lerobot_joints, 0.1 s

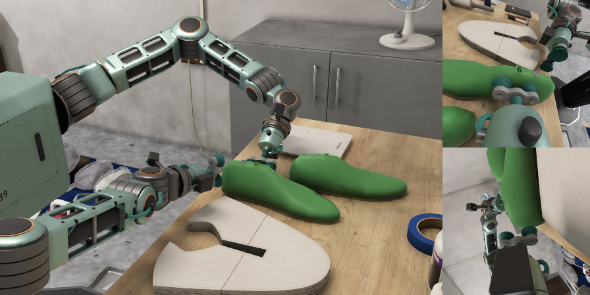R joints 93 9 77 105 0 23 4, 484 233 82, 31 93 -21, -6 -20 -98, 40. L joints 124 58 36 90 7 -63 70, 553 302 63, -1 -87 -49, -100 1 0, 0. Torso joints 451. Camera 944 -610 637, -42 78 -46, 89 45 -4
{"right_j1.pos": 92.5, "right_j2.pos": 8.6, "right_j3.pos": 76.6, "right_j4.pos": 104.5, "right_j5.pos": -0.4, "right_j6.pos": 23.4, "right_j7.pos": 4.2, "right_grip.pos": 100, "left_j1.pos": 124.1, "left_j2.pos": 58.2, "left_j3.pos": 36.3, "left_j4.pos": 89.9, "left_j5.pos": 7.1, "left_j6.pos": -62.9, "left_j7.pos": 69.9, "left_grip.pos": 0, "t1.pos": 450.8}

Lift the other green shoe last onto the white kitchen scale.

{"right_j1.pos": 92.5, "right_j2.pos": 8.4, "right_j3.pos": 76.6, "right_j4.pos": 104.4, "right_j5.pos": -0.3, "right_j6.pos": 23.4, "right_j7.pos": 4.3, "right_grip.pos": 100, "left_j1.pos": 124.0, "left_j2.pos": 58.3, "left_j3.pos": 36.3, "left_j4.pos": 89.7, "left_j5.pos": 7.1, "left_j6.pos": -62.9, "left_j7.pos": 69.8, "left_grip.pos": 0, "t1.pos": 450.8}
